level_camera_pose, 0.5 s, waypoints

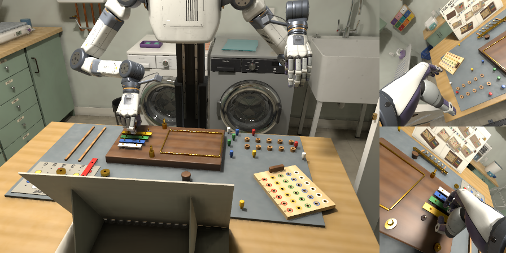R -206 578 1030, 6 100 0, -13 0 -99, 14, tips 18 27 106, 17 68 108, 7 43 74, -10 41 65, -21 39 60. L 327 378 1019, 0 100 0, 12 0 99, 96, tips 15 12 123, 21 -106 124, 4 -106 125, -13 -107 122, -28 -104 102. Base. Camera 1490, -1 48 88, 100 2 0
R448645508506600500487500401014t500500500i500500500m500500500r500500500l500500500 L582594505500600500512500599096t500500500i500500500m500500500r500500500l500500500 B500500500

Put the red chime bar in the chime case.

R443639501500600500462500408013i500499500r500500501 L582595505
